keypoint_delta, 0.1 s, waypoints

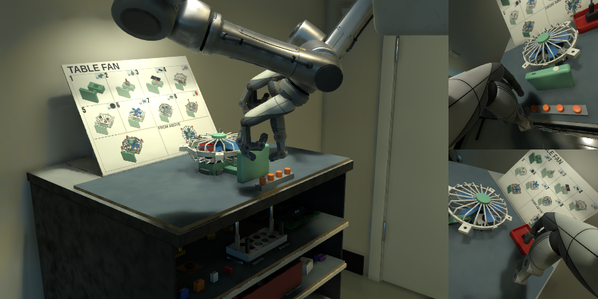R 97 233 1243, -1 100 0, -98 -1 22, 22, tips 15 24 122, 17 78 123, 7 47 80, -11 44 71. L 76 271 967, 0 100 0, 97 0 -24, 14, tips 16 -29 122, 18 -72 124, 7 -47 80, -11 -43 71. Camera 346, 0 25 97, 100 2 0

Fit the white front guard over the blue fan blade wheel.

R500500500505500499496500502t500500500i500500500m500500500r500500500 L501511499494500502503499499t500500500i500500499m500500500r500500500
